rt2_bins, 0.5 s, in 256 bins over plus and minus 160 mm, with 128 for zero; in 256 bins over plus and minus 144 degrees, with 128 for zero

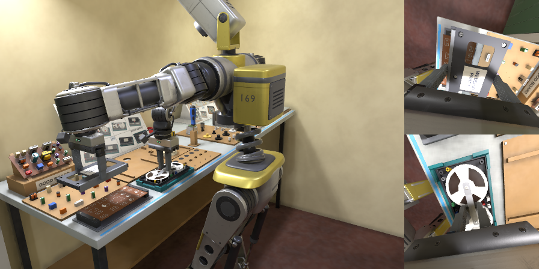R 279 64 847, 0 0 -100, 100 -1 0, 24. L 326 353 931, 0 0 -100, 100 0 0, 101. Base. Camera -421 881 1304, 52 -80 -30, -84 -54 -2

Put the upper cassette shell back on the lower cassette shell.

0 119 100 160 128 128 109 198 128 127 128 128 128 128 35 128 128 128
